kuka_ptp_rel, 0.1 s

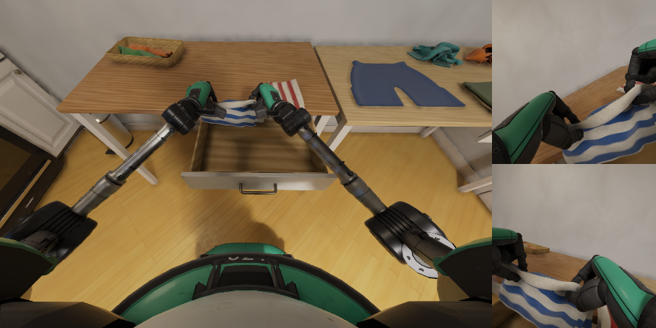R joints 31 23 -37 95 9 -25 52, 625 -17 907, 48 55 -69, 82 0 57, 0, tips 16 34 124, 17 49 125, 6 45 63, -10 43 56, -22 42 51. L joints 32 33 -39 104 -5 -42 60, 626 113 908, 56 -20 -80, -82 0 -57, 2, tips 15 -29 125, 18 -48 125, 6 -45 63, -10 -43 56, -22 -42 51. Torso joints 256. Base. Head 0 52. Camera 121 0 1294, 52 0 -85, 0 -100 0

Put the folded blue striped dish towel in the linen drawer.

R: PTP_REL {A1 -0.45, A2 -0.35, A3 0.03, A4 -1.12, A5 -0.39, A6 1.26, A7 -0.15}
L: PTP_REL {A1 -0.63, A2 -1.05, A3 0.04, A4 -1.06, A5 -1.76, A6 0.25, A7 0.44}
L: GRIP(0.0)
L: SET_middle({middle_x 0.0, middle_y 0.0, middle_z 1.1})
